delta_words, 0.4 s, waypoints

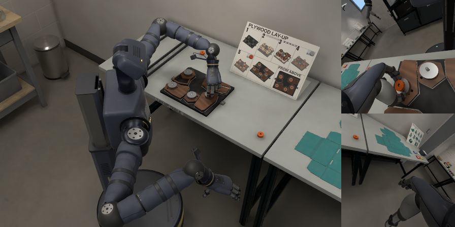R 140 1195 719, 0 100 0, 100 0 8, 96, tips 15 -12 123, 21 106 124, 4 106 125, -13 107 122, -28 104 102. L 155 1286 1397, -1 100 1, 0 -1 100, 38, tips 15 -20 124, 24 -73 126, 6 -73 126, -10 -40 65, -22 -39 59. Base. Camera 1351, -3 72 69, 100 4 0

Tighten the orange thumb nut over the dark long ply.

R right 0t500500500i500500500r500500500 L up 1 near 1 tipnear 1 ccw 40 tipright 1 open 1t501500500i500500500m500500500r500500501l500499500 B500500500
